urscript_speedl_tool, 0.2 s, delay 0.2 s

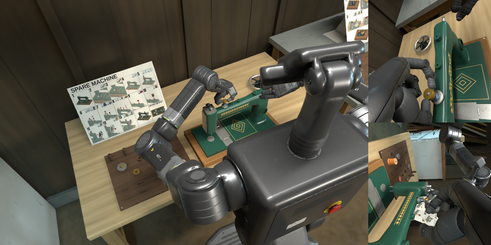R 260 755 793, -54 68 50, -78 -18 -60, 10, tips 15 29 124, 15 64 125, 6 43 75, -10 40 66, -22 39 59. L 103 798 808, 0 100 0, -65 0 -76, 2, tips 6 -34 107, 28 -57 108, 7 -44 70, -10 -41 63, -22 -40 56. Base. Camera 1036, -6 75 66, 100 8 0

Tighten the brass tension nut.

speedl(in_tool([-0.001, -0.001, 0.001, 0.00, 0.00, 0.00]), a=5) # right
rq_move(228) # right
set_thumb([0.000, 0.000, 0.000]) # right
set_index([0.000, 0.000, 0.000]) # right
set_middle([0.000, 0.000, 0.000]) # right
set_ring([0.000, 0.000, 0.000]) # right
set_little([0.000, 0.000, 0.000]) # right
speedl(in_tool([-0.002, -0.001, 0.001, 0.00, 0.00, 0.00]), a=5) # left
rq_move(227) # left
set_thumb([0.045, 0.009, -0.001]) # left
set_index([-0.042, -0.013, 0.000]) # left
set_middle([0.000, 0.000, 0.000]) # left
set_ring([0.000, 0.000, 0.000]) # left
set_little([0.000, 0.000, 0.000]) # left
set_base([0.000, 0.000, 0.00])
